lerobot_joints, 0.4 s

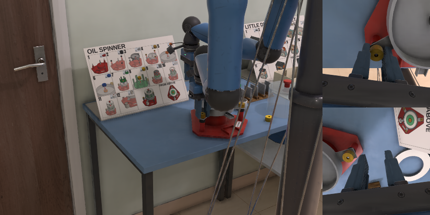R joints -10 4 102 0 -107 125, 454 -150 132, 0 0 -100, 90 -43 0, 31. L joints -46 -13 112 0 -98 -165, 273 17 86, 1 -1 -100, -51 -86 0, 24. Torso joints 796. Base. Camera -515 1176 749, 59 -69 -42, -76 -65 -1
{"right_j1.pos": -9.9, "right_j2.pos": 4.5, "right_j3.pos": 102.0, "right_j4.pos": 0.1, "right_j5.pos": -106.6, "right_j6.pos": 125.4, "right_grip.pos": 33, "left_j1.pos": -46.0, "left_j2.pos": -12.9, "left_j3.pos": 111.5, "left_j4.pos": -0.1, "left_j5.pos": -98.1, "left_j6.pos": -164.9, "left_grip.pos": 25, "t1.pos": 795.6, "forward.pos": 0.0, "left.pos": 0.0, "turn_left.pos": 0.0}

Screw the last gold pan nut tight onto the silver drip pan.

{"right_j1.pos": -9.9, "right_j2.pos": 4.5, "right_j3.pos": 102.0, "right_j4.pos": 0.1, "right_j5.pos": -106.6, "right_j6.pos": 125.4, "right_grip.pos": 33, "left_j1.pos": -46.0, "left_j2.pos": -12.9, "left_j3.pos": 111.5, "left_j4.pos": -0.1, "left_j5.pos": -98.0, "left_j6.pos": -166.0, "left_grip.pos": 41, "t1.pos": 795.6, "forward.pos": 0.0, "left.pos": -0.1, "turn_left.pos": 0.0}
